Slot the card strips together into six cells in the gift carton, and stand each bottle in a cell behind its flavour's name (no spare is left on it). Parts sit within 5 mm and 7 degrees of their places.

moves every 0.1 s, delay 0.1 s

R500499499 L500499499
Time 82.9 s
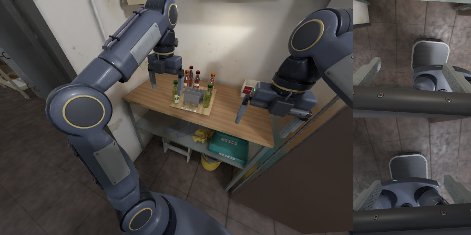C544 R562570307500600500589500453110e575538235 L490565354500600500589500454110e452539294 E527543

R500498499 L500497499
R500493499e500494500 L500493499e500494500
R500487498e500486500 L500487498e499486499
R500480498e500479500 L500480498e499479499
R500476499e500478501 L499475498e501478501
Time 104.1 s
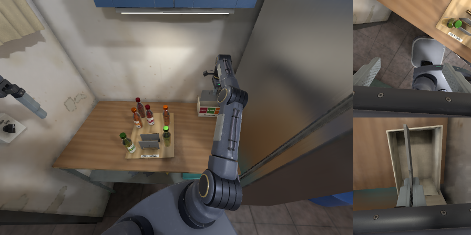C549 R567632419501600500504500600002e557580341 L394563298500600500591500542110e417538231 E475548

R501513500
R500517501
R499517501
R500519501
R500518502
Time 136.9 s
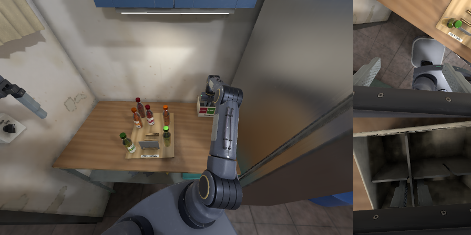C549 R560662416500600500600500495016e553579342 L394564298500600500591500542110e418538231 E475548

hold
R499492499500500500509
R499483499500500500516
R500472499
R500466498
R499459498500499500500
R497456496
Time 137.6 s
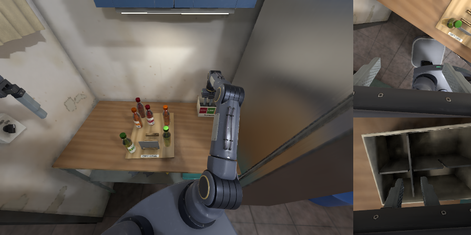C549 R560652416500600500600500495032e552576340 L394564298500600500591500542110e418538231 E475548

R491456490500497500500
R484460484500495500500
R479462479500493500500e498474481
R477464477500492500500
R477469475500492500500
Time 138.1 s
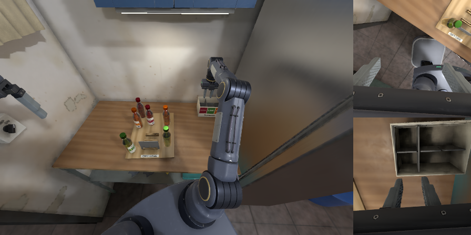C549 R555633412500600500600500501032e551565333 L394564298500600500591500542110e417538231 E475548

R475474475499490500500
R473484475499488500500
R470493474500485500500
R469498473500484500500
R468498472500484500500
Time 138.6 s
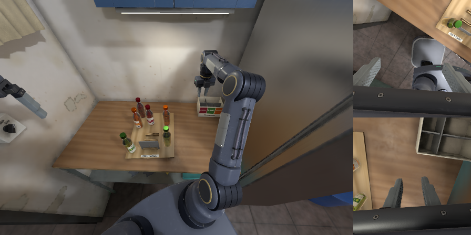C549 R542620400500600500598500519032e550553321 L394563298500600500591500542110e418538231 E475548

R468499472500484500500
R469499473500484500500
R469498472499483500500
R469498472499483500500
R468498472500483501500
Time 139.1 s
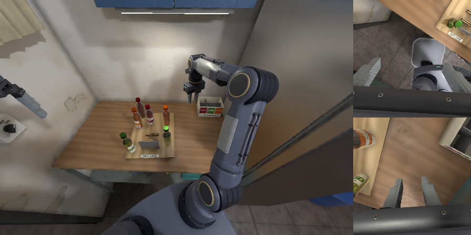C549 R525620387501600500588499547032e549546312 L394563298500600500591500542110e418538231 E475548

R469499472500484501500
R469499472500484500500
R470500473500484500500
R470500473500484500500
R470499472499484500500
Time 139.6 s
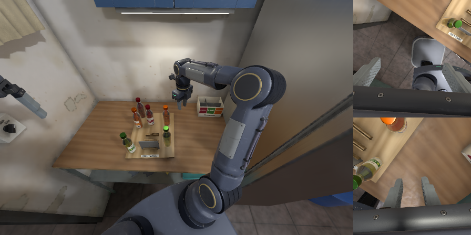C549 R507620371501600500568499573032e548543307 L394564298500600500591500542110e418538231 E475548

R469499472499483500500
R469500472500483501500
R468500472500483501500
R467499472500484500500
R468499473500484500500
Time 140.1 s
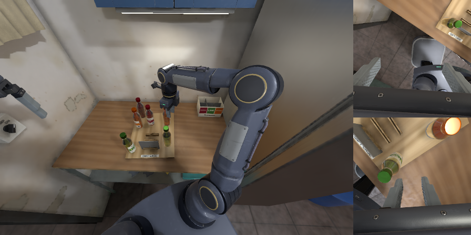C549 R491620358500600500544500590032e546542305 L394564298500600500591500542110e418538231 E475548

R469499474500484500500
R470499472500483500500
R470500471500483500500
R471501472499484501500
R472503475499485501500
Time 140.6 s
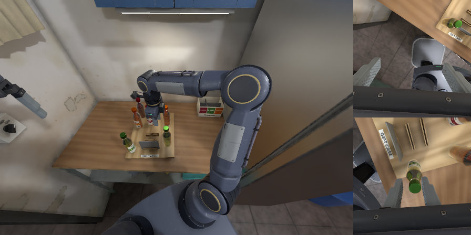C549 R474620344501600500515499599032e540542306 L394564298500600500591500542110e418538231 E475548

R480514482500489500500
R487526487500493500500
R494537493
R499541498500499501500
R501540500
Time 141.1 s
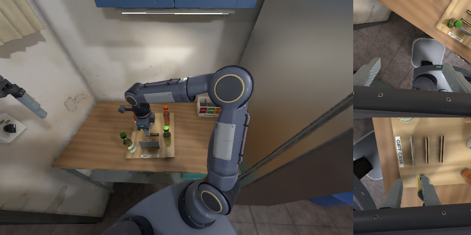C549 R465628336501600500498500600032e533544310 L394564298500600500591500542110e418538231 E475548

R501536500
R501526499
R501516500
R502507499
hold
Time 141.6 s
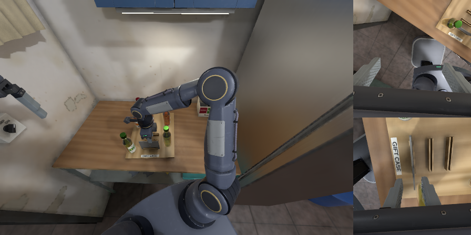C549 R464645336500600500498500600032e528547314 L394564298500600500591500542110e418538231 E475548

R501499499
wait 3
R501500500
hold
hold
R501499500
hold
hold
R501504500
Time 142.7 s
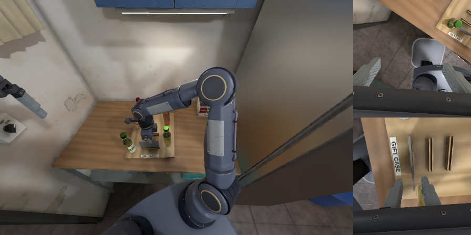C549 R465647336500600500498500600032e528547315 L394564298500600500591500542110e418538231 E475548

R501509500
R502516500
R502520500
R501522500
R501520500
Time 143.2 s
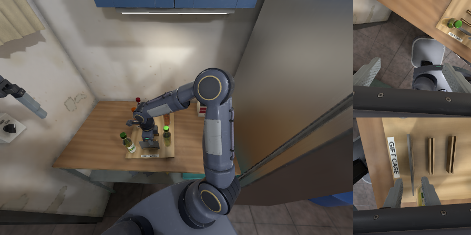C549 R465653337500600500498500600032e526549317 L394564298500600500591500542110e418538231 E475548

R501515500
R500509499
R501505499
R501501499501500500500
hold
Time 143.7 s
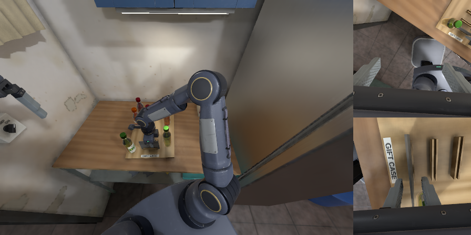C549 R465660337500600500498500600032e523551319 L394564298500600500591500542110e418538231 E475548

hold
R501499500500500500468
hold
hold
hold
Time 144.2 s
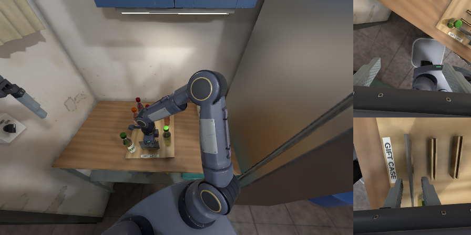C549 R465660337500600500498500600028e523551319 L394564298500600500591500542110e418538231 E475548

hold
hold
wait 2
R501493500
R501484500
R500472500
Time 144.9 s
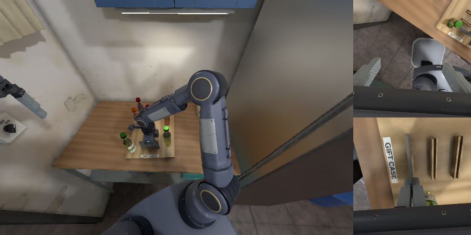C549 R465659337500600500498500600002e523551319 L394564298500600500591500542110e418538231 E475548

R500465500
R500458500
R500454499
R500452498
R501452498
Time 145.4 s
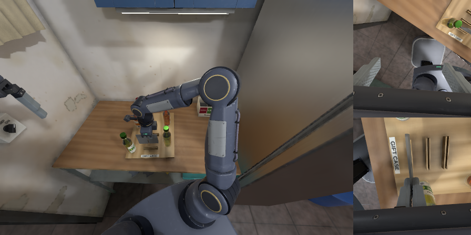C549 R465641337500600501498499600002e530546313 L394564298500600500591500542110e418538231 E475548

R502453498
R501452499
R500453499
R501454501500501500500
R507461504500504500500
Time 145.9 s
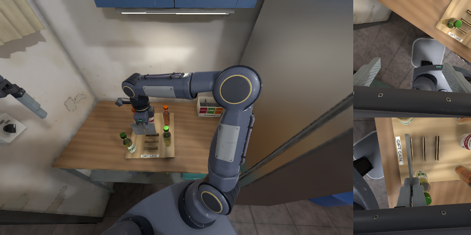C549 R465616337500600501498499600002e535542306 L394564298500600500591500542110e418538231 E475548

R515472509500507500500
R525484516500511500500
R531493521500514500500
R534499523500516500500
R535500524500516500500
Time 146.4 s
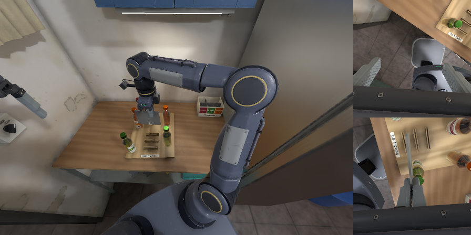C549 R473603343500600500513500599002e541540303 L394564298500600500591500542110e418538231 E475548

R535500524500517499500
R534501523500517499500
R534503524500516500500
R535503525501517500500
R535503525501517500500
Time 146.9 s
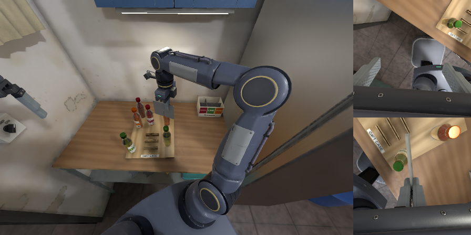C549 R491604356500600500541500591002e547540301 L394564298500600500591500542110e418538231 E475548

R534503524501517500500
R534502524500516500500
R534501524500516500500
R535500525500517500500
R534499525500517499500
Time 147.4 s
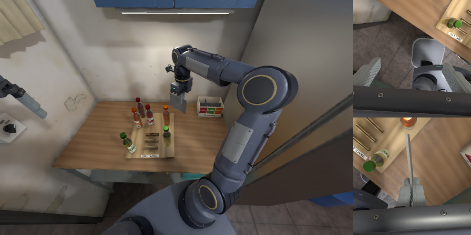C549 R507606367500600500564500577002e550541302 L394564298500600500591500542110e418538231 E475548

R534499525500516499500
R533500525501516500500
R533502524501516500500
R533503523501517500500
R533502522500517500500
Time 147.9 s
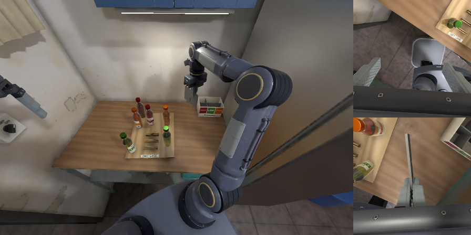C549 R524606381500600500584500554002e551544307 L394564298500600500591500542110e418538231 E475548

R534502522500517500500
R534502522500516500500
R535501524501516500500
R533502524501516500500
R533504524501515499500
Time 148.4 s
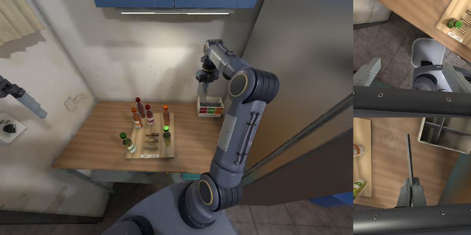C549 R543607394500600500597500525002e551549316 L394563298500600500591500542110e418538231 E475548

R533510524500512499500
R534516523500509500500
R535522523500508500500
R533523523501507500500
R532525522501506500500
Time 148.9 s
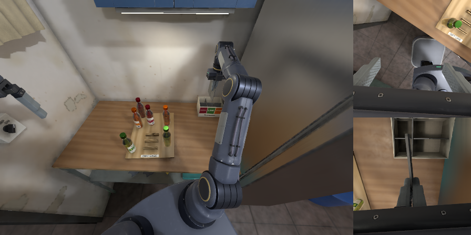C549 R561614406500600499600500504002e553561329 L394563298500600500591500542110e418538231 E475548

R529526519501505500500
R523528514
R514525508501502500500
R507519503
R502513500
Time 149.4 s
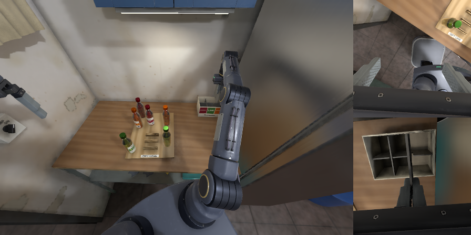C549 R574626415500600500600500497002e557576339 L394563298500600500591500542110e417538231 E475548

R500506499500500499500
hold
hold
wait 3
R499498498
hold
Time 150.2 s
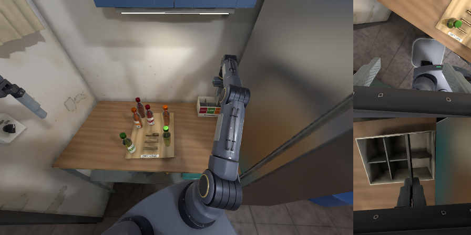C549 R575632416501600500600499496002e557576339 L394563298500600500591500542110e417538231 E475548

hold
hold
R499501498
R499503497500500501500
R498505497
R499505497
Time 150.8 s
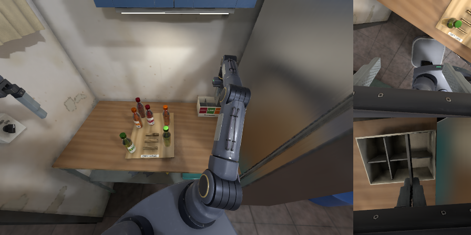C549 R574632416501600500600499496002e557576339 L394563298500600500591500542110e417538231 E475548

R499507498
R500508498
R499510498
R499510498
R500510499
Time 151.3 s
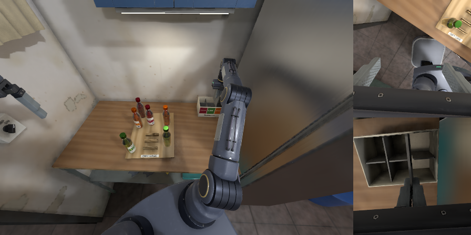C549 R574636415500600500600500496002e558575338 L394563298500600500591500542110e417538231 E475548

R500509499
R500509498
R499508498
R500509498
R500509499
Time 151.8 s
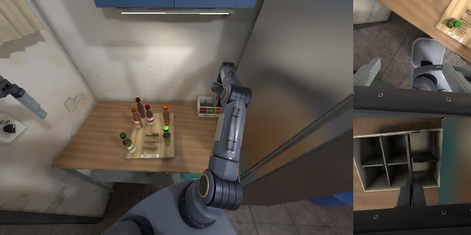C549 R574642415500600500600500496002e558575338 L394563298500600500591500542110e417538231 E475548

R500509499
R499509499
R499510498
R499510499
R500509499
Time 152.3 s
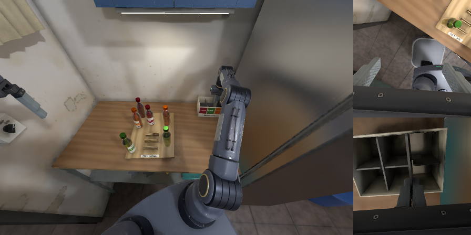C549 R574647415500600500600500496002e558576339 L394563298500600500591500542110e417538231 E475548

R500509499
R500510499
R499510499
R499510498
R500509498
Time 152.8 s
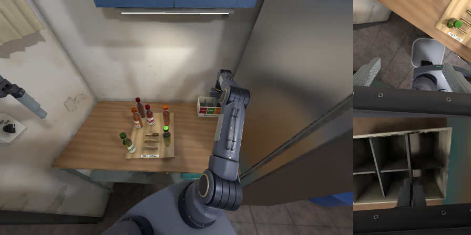C549 R574653415500600500600500496002e559578340 L394563298500600500591500542110e417538231 E475548

R500509499
R500509499
R500509499
R500509499
R500509499
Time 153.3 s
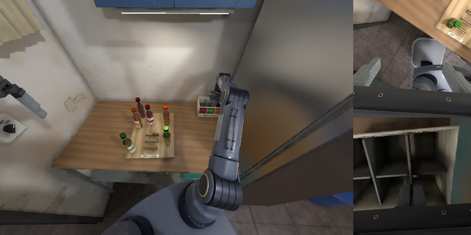C549 R574658415500600500600500496002e559580340 L394563298500600500591500542110e417538231 E475548

R499507499e503505502
R499504499
R500502499
hold
hold
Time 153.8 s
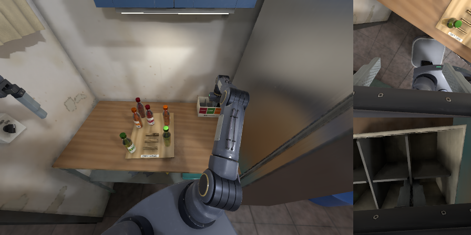C549 R574661416500600500600500496002e560581341 L394564298500600500591500542110e418538231 E475548

R500501499
R500499499500500500514
hold
hold
hold
hold
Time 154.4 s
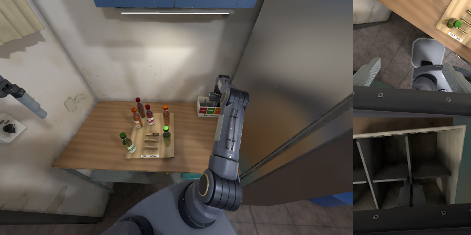C549 R574661415500600500600500496002e560582341 L394563298500600500591500542110e417538231 E475548

hold
hold
hold
R500491498500500500505
R500483498500500500508
R500472498
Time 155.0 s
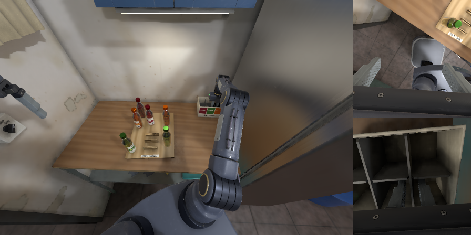C549 R574661415500600500600500496021e560581341 L394563298500600500591500542110e417538231 E475548

R499465498
R497457498
R494456497501500500506
R484461493503501500500
R473468488505501499507
